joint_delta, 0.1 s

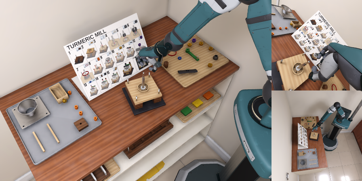R joints 41 29 123 -8 0, 456 -326 204, 0 0 -100, 75 -66 0, 18, tips 17 24 107, 17 70 108, 6 44 74. Torso joints 861. Base. Camera 516 454 1029, -1 -62 -78, -100 3 -1

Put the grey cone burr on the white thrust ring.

R537490523487501500t500500500i500499500m500500500 B500500500
